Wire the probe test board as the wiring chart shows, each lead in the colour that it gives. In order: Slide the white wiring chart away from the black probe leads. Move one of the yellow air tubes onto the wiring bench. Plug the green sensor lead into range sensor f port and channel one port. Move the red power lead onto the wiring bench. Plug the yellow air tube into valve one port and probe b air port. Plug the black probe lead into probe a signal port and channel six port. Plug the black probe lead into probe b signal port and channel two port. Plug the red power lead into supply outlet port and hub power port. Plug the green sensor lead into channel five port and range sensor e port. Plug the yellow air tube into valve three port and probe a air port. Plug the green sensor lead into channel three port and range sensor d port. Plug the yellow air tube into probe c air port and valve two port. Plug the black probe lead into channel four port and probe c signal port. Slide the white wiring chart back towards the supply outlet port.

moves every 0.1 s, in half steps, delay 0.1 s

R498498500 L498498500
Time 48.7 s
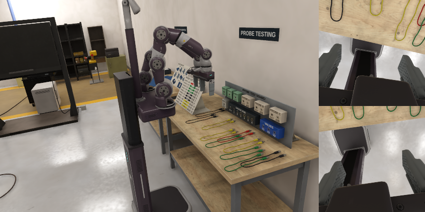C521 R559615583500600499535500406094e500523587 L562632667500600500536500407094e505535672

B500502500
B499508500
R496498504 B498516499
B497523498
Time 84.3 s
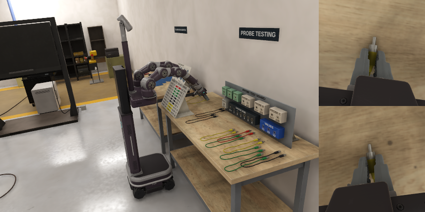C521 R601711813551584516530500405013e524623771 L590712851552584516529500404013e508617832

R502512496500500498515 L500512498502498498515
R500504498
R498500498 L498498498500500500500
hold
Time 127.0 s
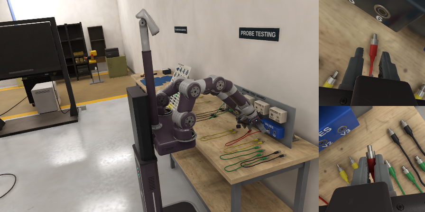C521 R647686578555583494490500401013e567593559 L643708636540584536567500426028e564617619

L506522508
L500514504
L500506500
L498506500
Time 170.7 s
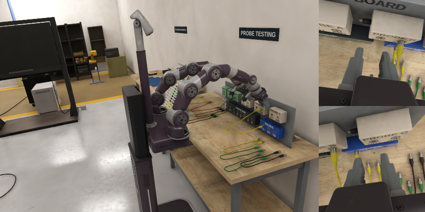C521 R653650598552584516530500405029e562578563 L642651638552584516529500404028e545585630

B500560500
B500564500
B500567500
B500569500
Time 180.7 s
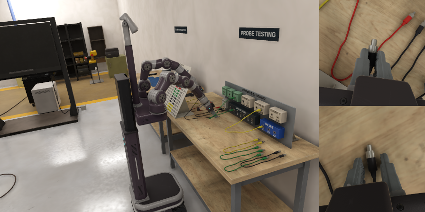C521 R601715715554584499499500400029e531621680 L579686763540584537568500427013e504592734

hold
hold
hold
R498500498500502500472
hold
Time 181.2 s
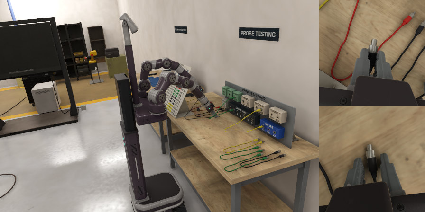C521 R601715715554584499499500400028e531621680 L579686763540584537568500427013e504592734

R498500498500500500500
hold
R498488498
R498464498
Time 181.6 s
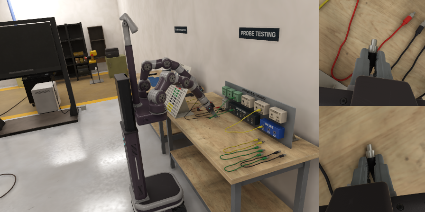C521 R601715715554584499498500400013e531621681 L579686763540584537568500427013e504592734

R502438500500498500500 L506488502500502498500
R506420502500494500500 L518470503500510498500
R510406504500490500500 L534450507500518500500
R516398507500486500500 L548434512500524500500
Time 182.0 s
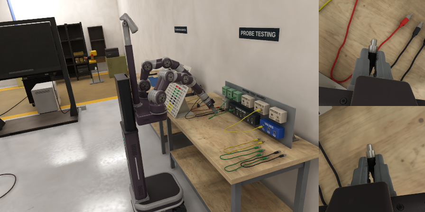C521 R602703715555584500501500400013e530612679 L581683763542584535565500424013e504590734

R522394509500484502500 L556422512500528500500
R522394509498484502500 L556418512500528498500
R522392507500482500500 L548412510500526498500
R520392507500484500500 L532404505502524500500
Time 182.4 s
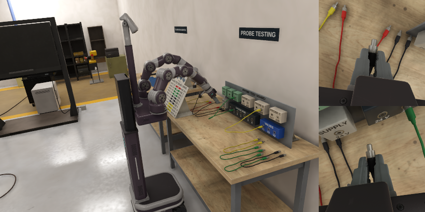C521 R606681717554584506512500401013e529597676 L593668766547584526549499413013e508582738

R518390505500486500500 L520398499502520500500
R516392503500488500500 L514404497500516500500
R516396501500488500500 L510420496500514500500
R516398501500490500500 L508440498500512500500
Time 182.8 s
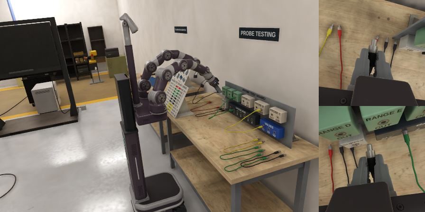C521 R611658718553584512523500403013e528586672 L599647767551584519535500407013e505575740

R512414502500492500500 L504466500
R508438500500494500500 L500486500
R504462498 L498494498500500498500
R500482498
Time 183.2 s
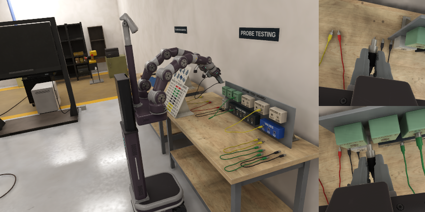C521 R614640719551584516529500404013e528581670 L600638767552584516530500405013e505574740

L498498498
R498498500
hold
hold
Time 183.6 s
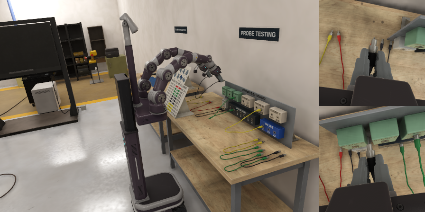C521 R614638719552584516529500404013e528580670 L600638767552584516530499405013e504574740

B500495500
B500485500
B500474500
B500463499
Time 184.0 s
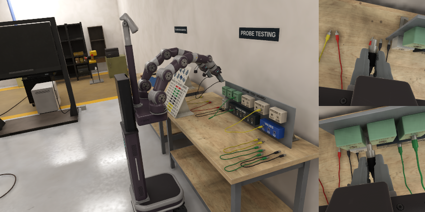C521 R615638716552584515529499404013e529580667 L601638764553584516530499405013e505574737

B501454499
B501447499
B500441498
B500437498
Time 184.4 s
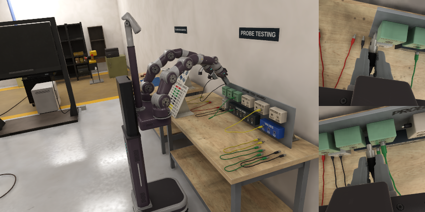C521 R622638694552584515529500404013e535580648 L609638742552584516530500405013e511574718

B501435499
B501437499
B500440499
B500444499
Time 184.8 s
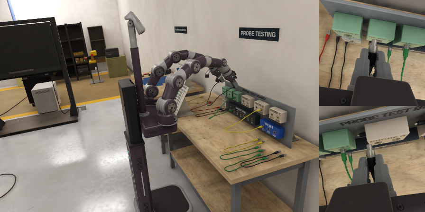C521 R631638666552584515529500404013e544580621 L618638714552584516530500405013e520574691

B500450499
B500458499
B500468499
B501479499
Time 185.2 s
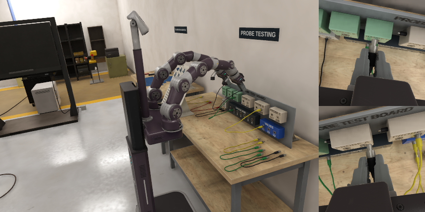C521 R637638645552584515528500404013e550580600 L624638693553584516529500404013e527574670

B501491500
hold
hold
hold
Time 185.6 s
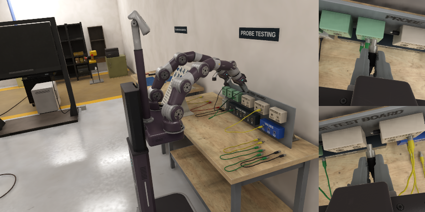C521 R638638643552584515528500404013e552580595 L625638691553584516529499404013e529574665

hold
hold
hold
hold
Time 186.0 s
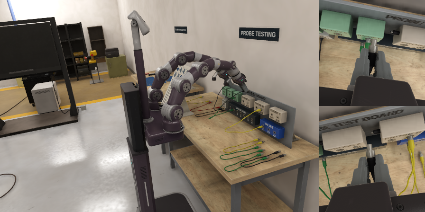C521 R638638642552584515528500404013e552580594 L625638690553584516529500404013e529574665

hold
hold
hold
R500520492 L503510486
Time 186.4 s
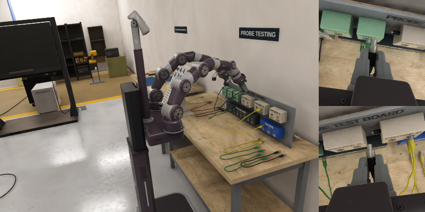C521 R638638642552584515528500404013e552580594 L625638691553584516529499404013e529574665

R503544488 L507526472
R507566486500498498500 L512538463
R507584484 L514542457
R503594488 L510534463500500500500
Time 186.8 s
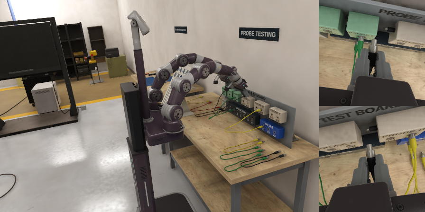C521 R640649640552584515529499404013e553583594 L627645685552584516529500404013e531576663

R500594492502498500500 L507524474
R496592496 L501512488
R496584500 L498502496500500500500
R496564502
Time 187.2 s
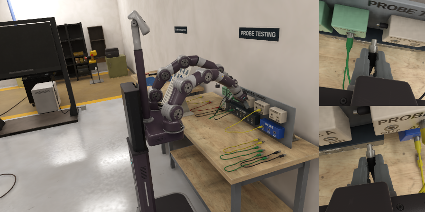C521 R640670639552584516530500405013e557590595 L629650680552584516530500404013e533578661

R496544500
R496522498
hold
hold
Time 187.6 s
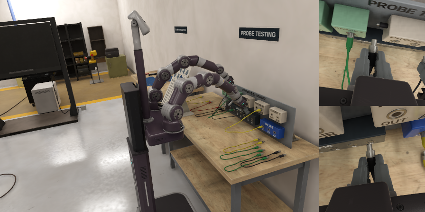C521 R640679639552584517530501405013e559596597 L629650680552584516530500404013e533578661

R498498500
hold
R498510500
R500530500
R504552502
R506566504500500498500
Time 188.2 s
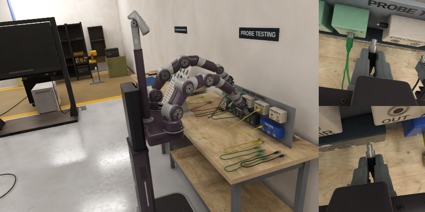C521 R640682639552584517530500405013e560598597 L629650680552584516530500404013e534578661

R506564504
R508544504
R512522503
R514506503
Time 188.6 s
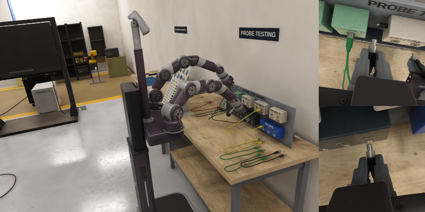C521 R642695641552584516530500405013e563609600 L629650680552584516530500404013e533578661

R514498505
R514498505
R512498503
hold
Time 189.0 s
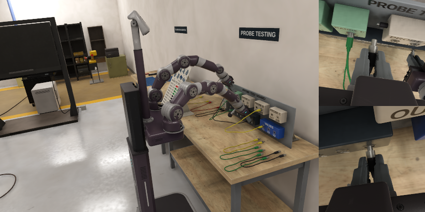C521 R645696642552584516530500405013e566612600 L629649680552584516530500404013e533578661

hold
R512496503
R518496507
R524496509
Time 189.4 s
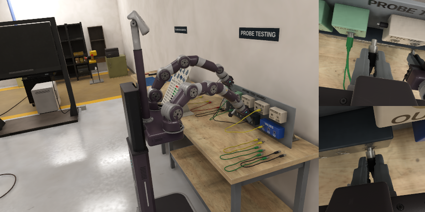C521 R646696642551584516530500405013e566613601 L629649680552584516530500404013e534578661

R528494509502500496500
hold
hold
R508498504 L502500500
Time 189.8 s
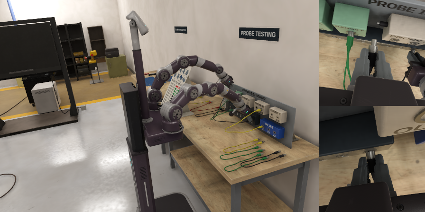C521 R648696642550585515530499405014e568615601 L628649680552584516530500404013e534579661

R500498500
R494498498
R492498498
R490498498
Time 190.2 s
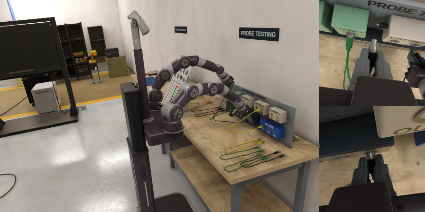C521 R648696642552584516530500405013e567613601 L629650680552584516530500404013e534578661

hold
hold
hold
R498498500
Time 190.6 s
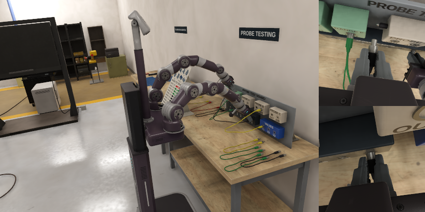C521 R648696642552584516530500405013e566613601 L629650680552584516530500404013e533578661

R504498502
R512498503
R516496505
R518496505
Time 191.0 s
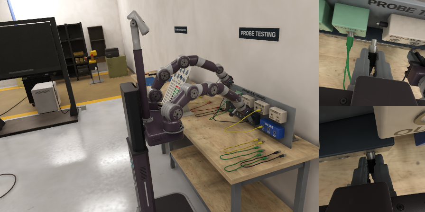C521 R648696642551585515530500405013e567614601 L628649680552584516530500404013e533578661

R516498505
R510498504
R504498502
R500498500
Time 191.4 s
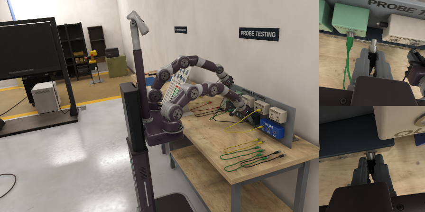C521 R648696642551585515530500405013e568615601 L629649680552584516530500404013e534579661

R498498500
R496498500
hold
hold
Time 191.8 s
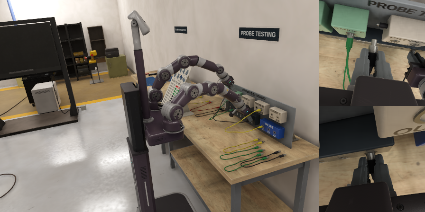C521 R648696642552584516530500404013e567613601 L629649680552584516530500404013e534578661

hold
R498498500500500500515
hold
hold
hold
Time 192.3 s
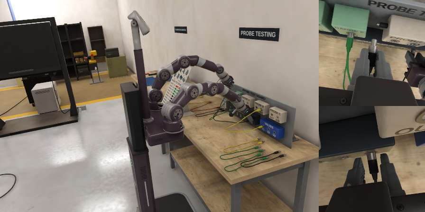C521 R648696643552584516530500404028e567613601 L629649680552584516530500404013e533578661

R496496496
R486480495
R478458491
R474432491
R476414491
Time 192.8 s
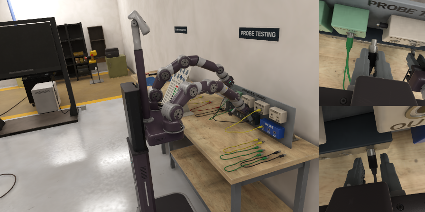C521 R646692641552584516530500404028e565608600 L629650680552584516530500404013e533578661

R480404491500500500500
R484400491 L500498496
R485400487 L503500484
R491400478 L507500470
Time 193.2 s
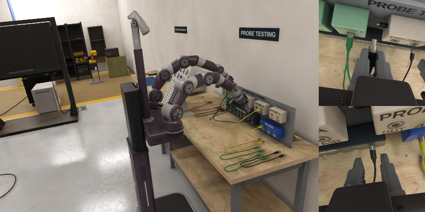C521 R641672640553583516530500404028e559593596 L629649680552584516530500404013e534578661

R504416460 L508500456
R517432445 L510500449
R520454449 L508500458
R514470463 L507500470500500500500
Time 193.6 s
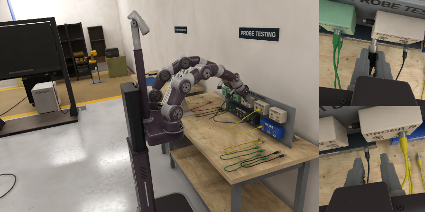C521 R642654632553584516530500405028e555583590 L631650671552584516530500405013e535579657

R505484482500500500500 L503500484
hold
hold
R498498500
